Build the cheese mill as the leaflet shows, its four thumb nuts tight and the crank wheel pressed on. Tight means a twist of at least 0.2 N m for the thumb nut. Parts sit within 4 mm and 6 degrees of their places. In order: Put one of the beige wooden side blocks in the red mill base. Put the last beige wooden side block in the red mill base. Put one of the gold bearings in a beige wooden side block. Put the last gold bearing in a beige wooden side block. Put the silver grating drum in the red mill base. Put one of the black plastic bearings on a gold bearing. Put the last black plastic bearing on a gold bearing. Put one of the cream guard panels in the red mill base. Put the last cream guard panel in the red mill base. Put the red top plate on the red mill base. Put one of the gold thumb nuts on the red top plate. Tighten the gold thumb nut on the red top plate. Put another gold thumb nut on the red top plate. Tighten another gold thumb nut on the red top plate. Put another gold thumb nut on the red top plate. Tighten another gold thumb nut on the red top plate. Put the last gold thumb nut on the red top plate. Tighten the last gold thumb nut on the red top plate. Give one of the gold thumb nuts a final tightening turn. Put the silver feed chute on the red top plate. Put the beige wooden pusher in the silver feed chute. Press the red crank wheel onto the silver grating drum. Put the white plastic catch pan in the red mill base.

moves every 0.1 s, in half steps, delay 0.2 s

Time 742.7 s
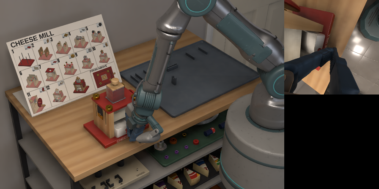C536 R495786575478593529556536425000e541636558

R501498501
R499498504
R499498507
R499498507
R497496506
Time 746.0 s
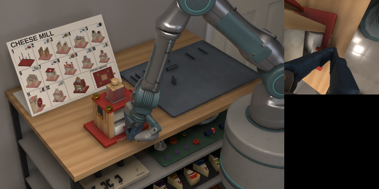C536 R496785574478593529556536425000e543634557

R546440470
R544434476
R542432477500500500540
R541432478500500500540
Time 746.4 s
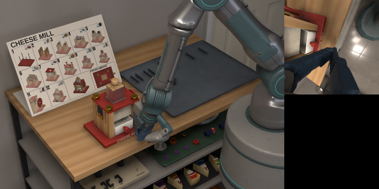C536 R505775566478593529556536425000e555625553

R541434484500500500540
R541434501499500499540
R541434518500500497540
R538432530501502499526
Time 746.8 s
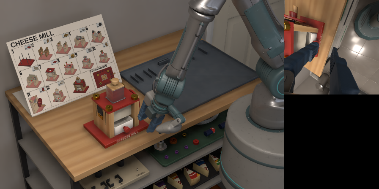C536 R513761562477593529556537426049e571615554

R538432530
R538432527500500500500
R538430526
R538432527
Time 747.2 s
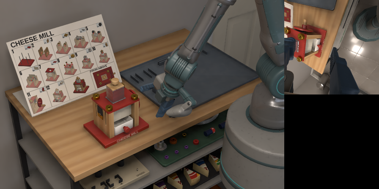C536 R520747568478593529556537425090e590608559

R538436527
R531446522
R523458517
R514478508
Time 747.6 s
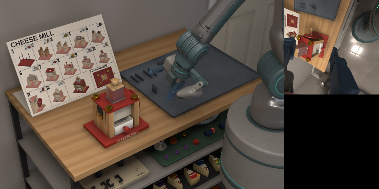C536 R528734573477593528556536425090e609605563

hold
R503498500
hold
hold
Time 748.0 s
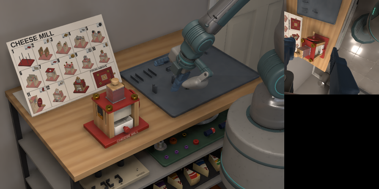C536 R530730575478593529556536425090e613605564

hold
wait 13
R501504510497500500460
R497512523493500501460
R493520535487498504460
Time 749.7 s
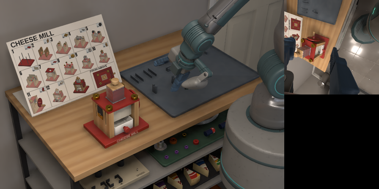C536 R530730575478593529556536425090e612605564

R492522545486498506460
R491524550484498504490
R489524551485498504500
R488524553483498506500
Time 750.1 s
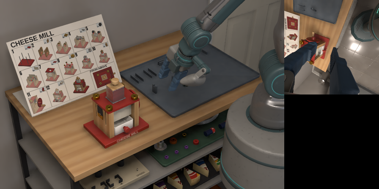C536 R528735583476595520556531423042e608605565

R489524553486496506500
R489526550486496506500
R490528548486498506500
R489528550486498506500
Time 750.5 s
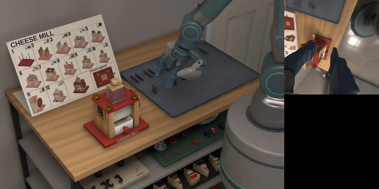C536 R525741594472596508557523421042e599606570

R489528550486496506500
R485528543485496505500
R480532536483498506500
R472536528483498507500
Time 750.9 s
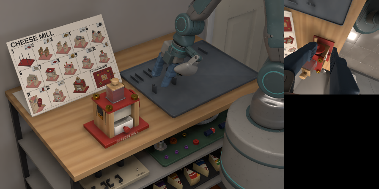C536 R522747604469595496557516420042e589609580

R466538523483498507500
R466538521484496507500
R469538521482496506500
R471538523482498506500
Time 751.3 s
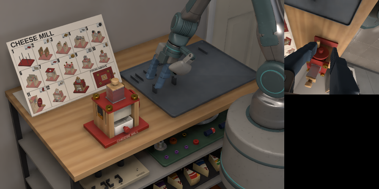C536 R516755610465592484558508419042e577616592

R471540520485498506500
R475544506491498505500
R479548491496500502500
R480550483
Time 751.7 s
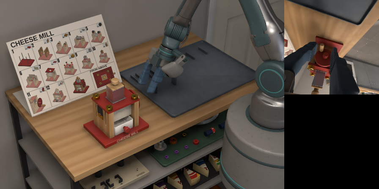C536 R509764615463588472560500420042e568625604

R479550482
R484540485
R489528492
R496512495
